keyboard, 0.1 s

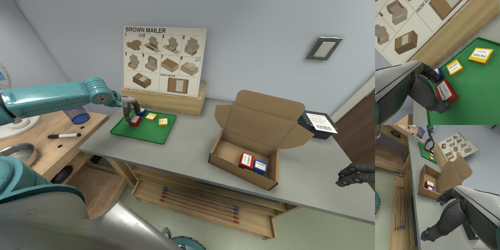R 395 301 76, 0 100 1, -51 0 86, 85, tips 15 -3 124, 21 97 125, 4 97 125. L -268 405 479, 0 100 0, -16 0 -99, 64, tips 15 -7 124, 22 -86 125, 4 -86 125. Base. Head 29 44. Camera 1334, 0 70 72, 100 0 0

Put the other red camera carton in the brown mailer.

R> x1 L> f7 w1 x4 thumb 0 -3 0 index 0 3 0 middle 0 3 0
